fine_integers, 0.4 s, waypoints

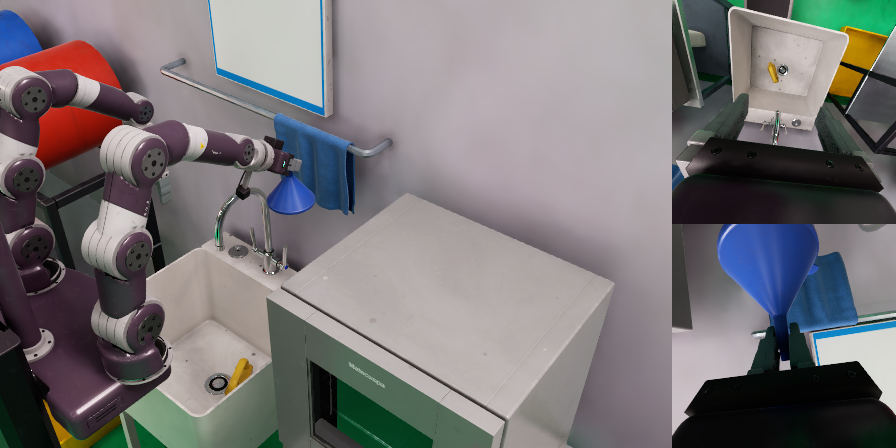R 579 -118 1480, 82 11 -57, -13 99 0, 18. L 396 189 1370, 0 0 -100, 0 100 0, 94. Camera -392 -1087 2308, 61 53 -59, 65 -76 -1
57878,-11796,147969,-1431,21679,743,1843,39567,18903,136981,-2,31401,31,9400

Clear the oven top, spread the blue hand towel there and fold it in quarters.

55500,-1143,136273,-3726,21484,1928,0,39573,18900,136976,-2,31403,49,9400
